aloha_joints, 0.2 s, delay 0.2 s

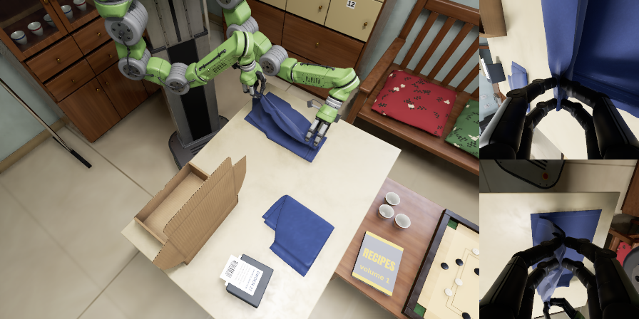R joints -55 -11 63 79 112 163 51, 314 169 149, 6 23 -97, -41 89 18, 1, tips 18 -3 146, 18 15 146, -18 10 146, -18 -7 146. L joints 25 14 38 53 89 -130 -34, 599 262 82, 26 -60 -76, -31 69 -65, 0, tips 18 6 146, 18 -10 146, -18 -8 147, -18 9 146. Torso joints 655. Base. Camera 1013 -285 995, -46 24 -86, 49 87 -2
[0.441, 0.251, 0.668, 0.931, 1.548, -2.261, -0.591, 0.00, 0.018, 0.006, 0.146, 0.018, -0.010, 0.146, -0.018, -0.008, 0.147, -0.018, 0.009, 0.146, -0.959, -0.193, 1.104, 1.372, 1.947, 2.852, 0.882, 0.01, 0.018, -0.003, 0.146, 0.018, 0.015, 0.146, -0.018, 0.010, 0.146, -0.018, -0.007, 0.146, 0.655, 0.000, 0.000, 0.000]

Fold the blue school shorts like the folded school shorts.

[0.504, 0.280, 0.623, 0.881, 1.607, -2.272, -0.678, 0.00, 0.018, -0.021, 0.129, 0.018, 0.028, 0.121, -0.018, 0.030, 0.120, -0.018, -0.029, 0.121, -1.038, -0.020, 0.837, 1.434, 2.034, 2.767, 1.060, 0.00, 0.018, 0.024, 0.129, 0.018, -0.024, 0.122, -0.018, -0.028, 0.121, -0.018, 0.031, 0.120, 0.655, 0.000, 0.000, 0.000]
